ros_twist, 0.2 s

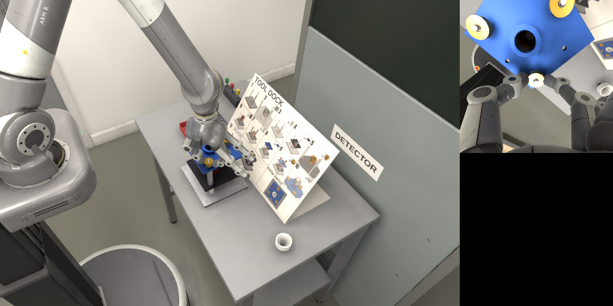R 468 -32 1000, 0 0 -100, 70 -72 0, 22, tips 0 -24 175, 30 126 155, 0 21 177, -30 123 159. Base. Camera 211 -651 1792, 31 58 -75, 88 -48 -1

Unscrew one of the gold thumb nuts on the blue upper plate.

twist: {linear: {x: 0.002, y: -0.001, z: 0.001}, angular: {x: -0.01, y: -0.01, z: 2.14}}
gripper: {position: 0.007}
thumb: {thumb_x: 0.000, thumb_y: 0.000, thumb_z: 0.000}
index: {index_x: 0.000, index_y: 0.000, index_z: 0.000}
middle: {middle_x: 0.000, middle_y: 0.000, middle_z: 0.000}
ring: {ring_x: 0.000, ring_y: 0.000, ring_z: 0.000}
cmd_vel: {linear: {x: 0.000, y: 0.000}, angular: {z: 0.00}}
